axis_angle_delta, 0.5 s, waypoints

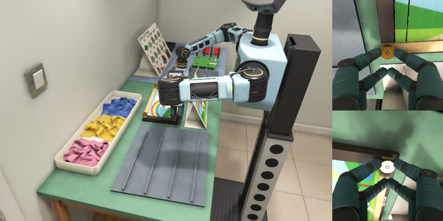R 408 -310 47, -4 13 -99, -96 -26 0, 16, tips 19 -16 130, 19 16 130, -19 5 127, -19 -4 127. L 364 -8 49, -9 0 -100, 2 -100 0, 19, tips 18 18 131, 19 -17 131, -19 -7 128, -19 7 128. Base. Camera 180 1044 798, 19 -81 -56, -97 -24 2

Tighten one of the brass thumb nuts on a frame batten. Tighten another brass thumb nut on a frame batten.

right position: 0.2 0.3 0.1; rotation: 0.05 -0.03 -1.00 7.5; gripper: 0.1; thumb: -0.1 1.1 -0.4; index: 0.0 -1.7 -0.7; middle: 0.0 -1.1 -0.6; ring: 0.0 1.1 -0.6
left position: 0.0 0.0 0.0; rotation: -0.53 -0.08 -0.85 0.2; gripper: 0.4; thumb: 0.0 -0.3 -0.1; index: 0.1 0.7 -0.2; middle: 0.0 0.0 0.0
base: 0.0 0.0 0.0
